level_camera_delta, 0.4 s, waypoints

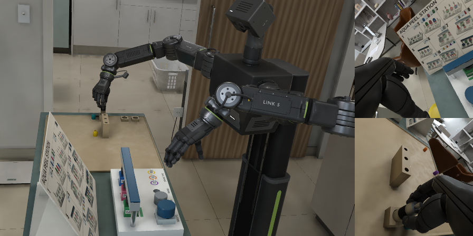R -255 757 1840, 0 100 0, -30 0 -95, 17, tips 12 23 104, 20 53 106, 5 52 105, -8 34 56, -18 33 50. L 78 546 1018, 0 100 0, 91 0 41, 81, tips 13 10 103, 18 -89 104, 3 -90 105, -11 -90 102, -24 -88 86. Base. Camera 836, 4 39 92, 99 -11 0

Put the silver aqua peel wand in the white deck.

R500494500500500500483t501512497i499493498m500495498r500500496l501500496 L500500500500500500500 B500500500
